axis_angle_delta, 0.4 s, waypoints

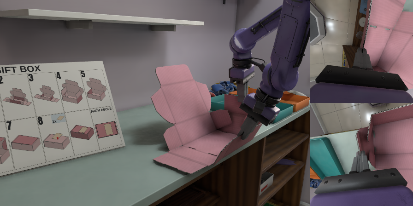R 512 -131 935, 0 -21 -98, -2 98 -21, 2. L 414 51 867, 41 1 -91, 91 2 41, 2. Base. Camera 50 878 1166, 64 -73 -23, -75 -67 2

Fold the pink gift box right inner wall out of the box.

right position: 0.0 -0.4 0.1; rotation: 1.00 -0.01 -0.01 3.7; gripper: 0.0
left position: 0.0 -0.1 0.0; gripper: 0.0
base: 0.0 0.0 0.0
